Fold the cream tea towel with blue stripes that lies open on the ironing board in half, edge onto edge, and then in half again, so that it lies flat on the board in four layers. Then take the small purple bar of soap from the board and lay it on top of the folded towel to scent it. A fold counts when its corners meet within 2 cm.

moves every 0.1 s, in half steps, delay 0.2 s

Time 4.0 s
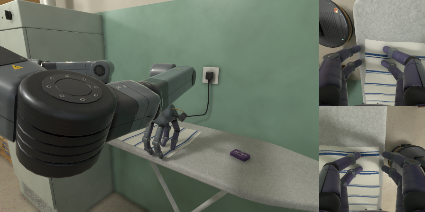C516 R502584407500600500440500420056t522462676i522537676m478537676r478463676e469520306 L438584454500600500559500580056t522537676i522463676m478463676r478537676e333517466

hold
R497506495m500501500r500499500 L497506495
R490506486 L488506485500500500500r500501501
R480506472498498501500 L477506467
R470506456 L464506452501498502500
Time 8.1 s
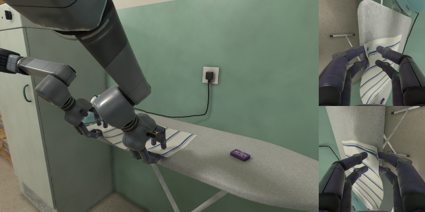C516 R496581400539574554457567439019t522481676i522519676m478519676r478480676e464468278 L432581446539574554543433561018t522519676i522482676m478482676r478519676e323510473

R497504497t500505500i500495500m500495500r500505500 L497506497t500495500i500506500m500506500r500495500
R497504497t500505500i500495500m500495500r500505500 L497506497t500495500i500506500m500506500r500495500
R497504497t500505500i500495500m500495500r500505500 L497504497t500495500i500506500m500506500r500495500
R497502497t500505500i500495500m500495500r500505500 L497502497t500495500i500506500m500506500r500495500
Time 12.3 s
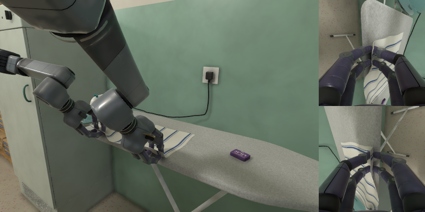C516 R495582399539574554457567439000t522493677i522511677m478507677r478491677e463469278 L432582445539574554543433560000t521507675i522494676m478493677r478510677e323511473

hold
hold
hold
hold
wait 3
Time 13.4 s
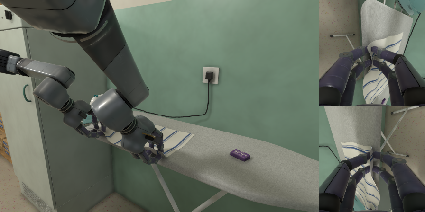C516 R495582399539574554457567439000t521493677i522510677m478507676r478491677e463469278 L432582445539574554543433560000t521507675i522494676m478493677r478510677e323511473

hold
hold
hold
hold
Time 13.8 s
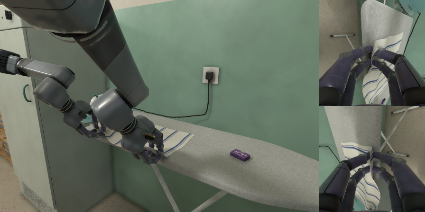C516 R495582399539574554457567439000t520493677i522510677m478507676r478491677e463469278 L432582445539574554543433560000t521507675i522494676m478493677r478510677e323511473

hold
Ri500457473
hold
hold
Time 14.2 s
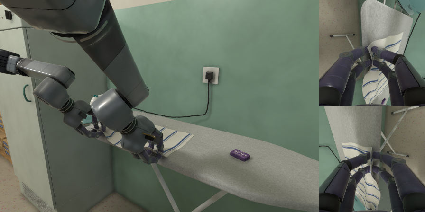C516 R495582399539574554457567439000t521493677i522508676m478507676r478491677e463469278 L432582445539574554543433560000t521507675i522494676m478493677r478510677e323511473

hold
hold
hold
hold
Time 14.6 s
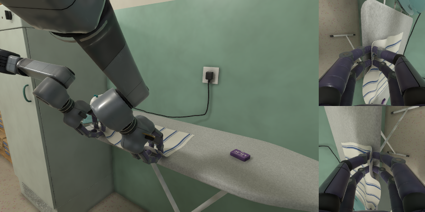C516 R495582399539574554457567439000t521493677i522508676m478507676r478491677e463469278 L432582445539574554543433560000t521507675i522494676m478493677r478510677e323511473

R512484515493500506500 L508484514493500506500
R523468531484500510500e512508515 L517468526485500512500
R527462538483500513500 L523462533483500513500
R524466535485500512500 L523466533482500511500
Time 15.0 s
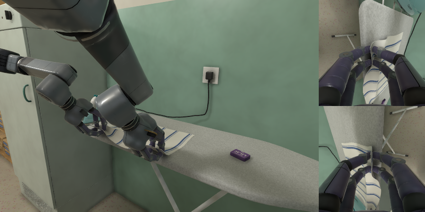C516 R496581400538576553456565438000t521493677i522508676m478507676r478491677e464469279 L432581446538576553544435562000t521507675i522494676m478493677r478510677e323511473

R523466531487500512500 L523466531484500510500
R522466527486500510500 L520464530486500510500
R522466527486500510500 L520466528486500510500
R523466531486500510500e506618531 L521466532486500510500
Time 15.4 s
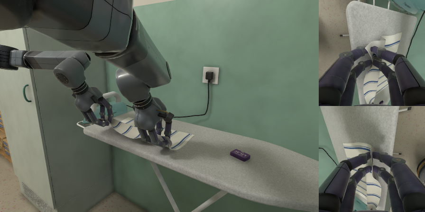C516 R501573408530586541450551430000t521493677i522507676m478507676r478491677e467479281 L437573453530586542550449570000t521507676i522494676m478493677r478510677e323507474

R523468533486500510500e509598549 L522466534486500510500
R524464535486500508500 L523466533488500508500
R524464535486500508500 L523466533486500510500
R526460536486500510500 L525460539484500510500
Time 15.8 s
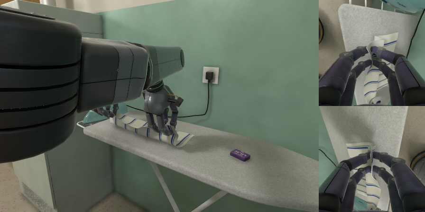C516 R506565414522592533447539425000t521493677i522507676m478507676r478491677e468503287 L442565459523592532554461575000t521507676i522494676m478493677r478510677e326504474

R532454541484502510500 L529452544484498510500
R533450547484500509500 L530450550487498512500
R537438554487500506500 L533440553490500509500
R541430559492498502500 L532430556495498503500
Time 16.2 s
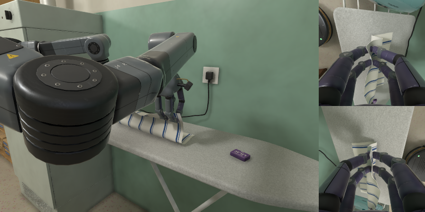C516 R512556422515596522444526422000t522493677i522507676m478507676r478491677e471515306 L448556468515597521556474579000t521508676i522494676m478493677r478510677e332500472

R537428567497492497500 L517428549500490500500
R532432572502486491500 L501432541505484497500
R525438578505480486500 L487436535509478495500
R518442580504476484500 L476440525509472495500
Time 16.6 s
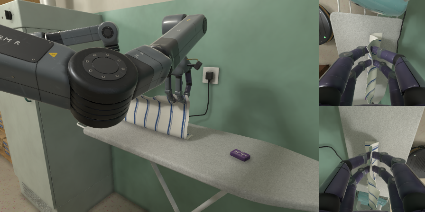C516 R520542436512598518448522418000t522493677i522507676m478507676r478491677e474513329 L453542479512598518553478582000t521508676i522494676m478493677r478510677e340493469

R509446578502472485500 L465444507508468498500
R500450575500468485500 L454448492506464500500
R492458569498466486500 L448456477502462501500
R486466562500466484500 L448464469501462502500
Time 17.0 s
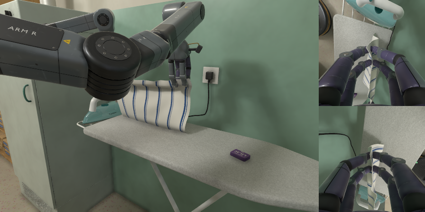C516 R522529454516596523467527409000t521493677i522508676m478507676r478491677e474506346 L448529482511596525534473590000t521507676i522494676m478493677r478510677e337486471

R481472559500466484500 L451470464501462502500
R479478560500466485500 L456474460501462504500e490454503
R477482560502466485500 L462478459501460504500e492440500
R474486559502466485500 L466480459501460502500e497450497
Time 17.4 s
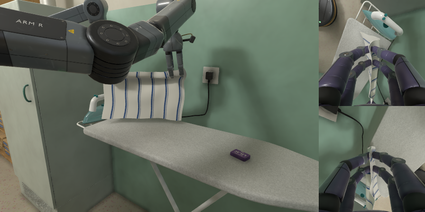C516 R518522468518595526495527404000t521493677i522508676m478507676r478491677e471500358 L438521475504596527509472596000t521507676i522494676m478493677r478510677e333484473

R472490557503466487500 L470486456499462502500e502460493
R470494558503466489500 L474490459497462503500e508466492
R469496560501466487500 L481494460495462503500e509468489
R466500559498468486500 L483496461492462502500e506468490
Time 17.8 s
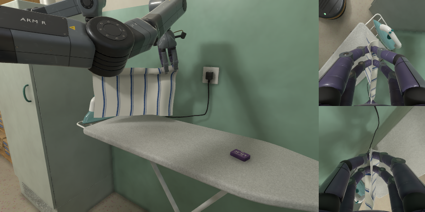C516 R511519480518593530519527406000t520493677i522508676m478507676r478491677e468497366 L432517467497596528485472595000t521507676i522494676m478493677r478510677e332472472

R464502557496470485500 L486498464489462499500e498472494
R461498556494470485500 L491496465487464497500e497472495
R458500553494470485500 L493498467486464495500e497484497
R458500551495470483500 L497498468486464493500e497506503
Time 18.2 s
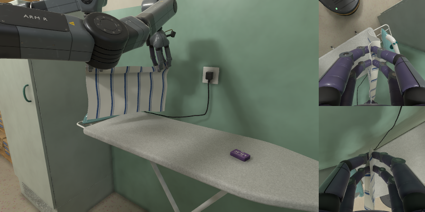C516 R501517494518593532547521414000t520493677i522508676m478507676r478491677e463493375 L430515458491598520456478587000t521507676i522494676m478493676r478510677e333466470

R459502548496470485500 L503498466486464493500e501514504
R464506543497468488500 L514502461488466495500
R484512525502468493500 L534512449496468499500
R507520504506472498500 L554522440501472504500m500542472
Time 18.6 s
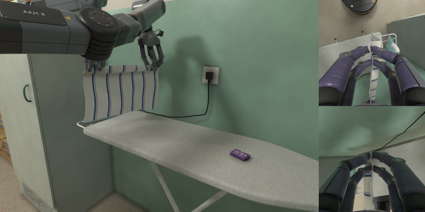C516 R492517503520593531565512425000t520493677i522507676m478507676r478491677e457488384 L431515452493599510437488576000t521507676i522494676m478494676r478510677e333465470

R540536479509480504500 L569534432504480507500
R562548462510488506500 L574546428504488507500
R572560452508494506500e533552446 L571558433504494507500
R568566455507496504500e527552447 L564564437503498505500
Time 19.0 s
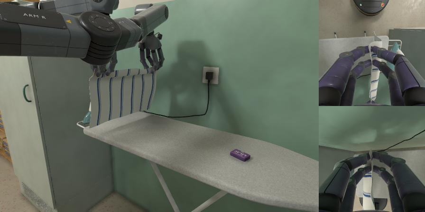C516 R493522503513593536579512440000t519493677i522508676m478507676r478491677e457491383 L444520440489599509422486561000t521507676i522494676m478494676r478510677e346466463

R565574456e523548448 L555570444
R561574459e517544456 L552574447
R555576464501502496500 L547578450497500495500
R547578469500504492500 L540576456494500491500
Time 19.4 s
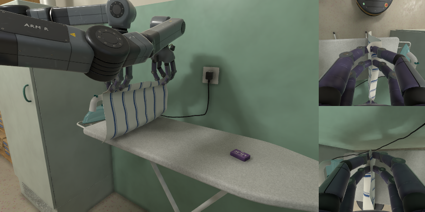C516 R505534494509592538580516443000t519493677i522508676m478507676r478491677e464500373 L457531431486598511422482560000t521507676i522494676m478494676r478510677e363471448

R539572475497504488500 L529572463494500491500
R530560481497502488500 L521562470494500491500
R518534491 L509534479494500493500
R508514500 L500512485
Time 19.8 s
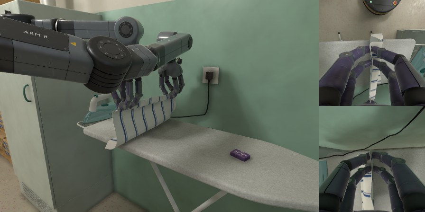C516 R516550486513593535580511441000t519493677i522508676m478507676r478491677e465507367 L467547423490599508421487560000t521507676i522494676m478494676r478510677e370479441

hold
R501502504
hold
hold
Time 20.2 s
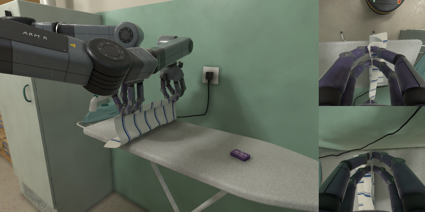C516 R518554485515593534580509441000t519493677i522507676m478507676r478491677e466508366 L469552421493600506421491560000t521507676i522494676m478494676r478510677e370482440

hold
hold
hold
hold
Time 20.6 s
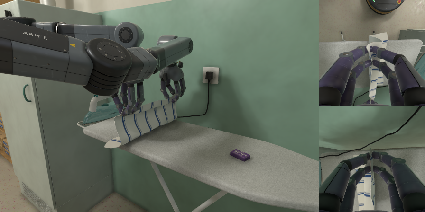C516 R518554485515593534580509441000t519493677i522507676m478507676r478491677e466508366 L469552421494600506421491560000t521507676i522494676m478494676r478510677e370482441

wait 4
R511510493498500492500 L508510475493498496500
R516516481494498485500 L522520459489494489500
R518520476491496484500 L526524451488494487500
R518520476494498485500 L524522452488494487500
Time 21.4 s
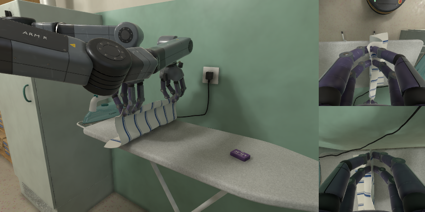C516 R518554484517593532580506441000t519493677i522507676m478507676r478491677e466508366 L470552420495600505420493560000t521507676i522494676m478494676r478510677e370482441

R511512489497498490500 L514514467492496492500
hold
L495500489
hold
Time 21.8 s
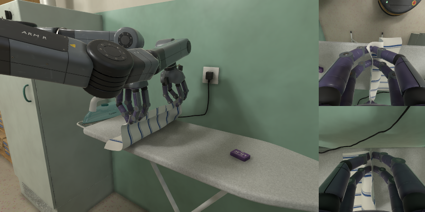C516 R522558478524593527582495443000t519493677i522507676m478507676r478491677e467509362 L476556413504600498418504557000t521507676i522494676m478494676r478510677e370486440

R501502504503500497500
hold
hold
hold
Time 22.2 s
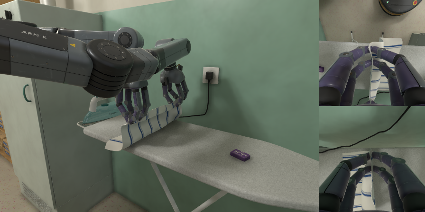C516 R522558479525593527582495443000t519493677i522507676m478507676r478491677e467508363 L476556413504600498418505556000t521507676i522494676m478494676r478510677e370486440

hold
hold
hold
hold
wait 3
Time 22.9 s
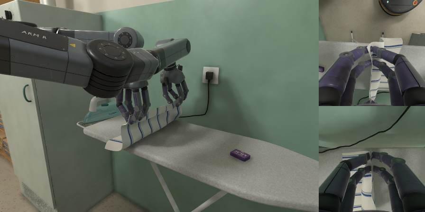C516 R522558479525593527582495443000t519493677i522507676m478507676r478491677e467508362 L476556413504600498418505556000t521507676i522494676m478494676r478510677e370486440

R496506507497502490500 L488506495492500492500
R487510514491504482500 L480512501485500483500
R479518522487506476500 L473518507482502478500
R473524524487506475500 L468524511479502477500
R473530524486506473500 L465532509479502477500
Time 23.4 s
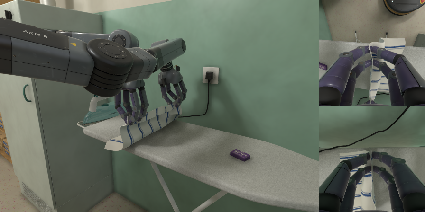C516 R520559479532592521580485442000t519493677i522507676m478507676r478491677e466508364 L475558414513599493418515556000t521507676i522494676m478494676r478510677e365488447

R473534524486506473500 L467538507479502477500
R473538524486504473500e473494547 L467542507479500477500
R471542524486504473500e470486552 L465546509479500477500
R466546528490504478500e467482553 L460552513482502480500
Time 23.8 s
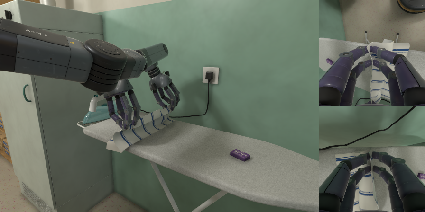C516 R515565483550586508572464441000t520493677i522507675m478507676r478491677e462507372 L469564418531593480424537553000t521508676i522494676m478494676r478510677e350496462

R463552531493502483500i500460474e461488554 L455558516486502485500
R461548531497500490500e461492548 L453552517492502492500
R462542529501498498500e468500536 L454544514498502499500
R471532522508498506500 L463532508502502508500
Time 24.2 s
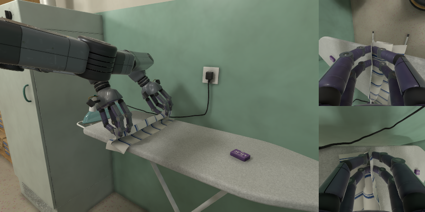C516 R509573488561579500565449443000t520493677i522507675m478507676r478491677e454504384 L463574422543586472429551549000t521508676i522494676m478494676r478510677e333507469

R482526517511496509500 L472530503504502514500
R492520510508496508500 L486526495503502510500
hold
hold
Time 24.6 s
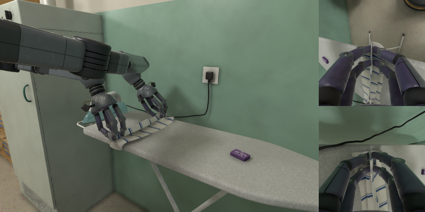C516 R502578492559581502567452443000t520493677i522507675m478508676r478492677e450504388 L456580427540588474428548550000t521508676i522494676m478494676r478510677e328509471

hold
hold
hold
hold
